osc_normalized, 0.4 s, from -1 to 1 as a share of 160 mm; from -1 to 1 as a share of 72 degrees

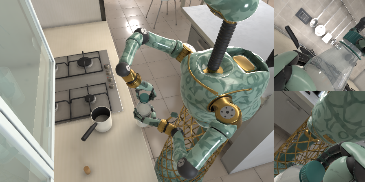R 310 -58 230, 5 -2 -100, -97 25 -5, 35, tips 10 14 104, 18 62 105, 3 61 105. L 313 -65 138, 9 -100 0, -100 -9 0, 62, tips 12 -3 104, 17 -77 105, 3 -77 105. Camera 491 481 910, -17 -64 -75, -97 26 0

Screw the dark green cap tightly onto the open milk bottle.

[0.003, -0.014, -0.003, -0.001, 0.001, -0.537, 0.50, 0.003, 0.006, -0.007, -0.002, -0.009, -0.006, 0.005, -0.008, -0.004, -0.001, -0.009, 0.000, 0.000, 0.000, 0.000, -0.17, 0.000, 0.000, 0.000, 0.000, 0.000, 0.000, 0.000, 0.000, 0.000]
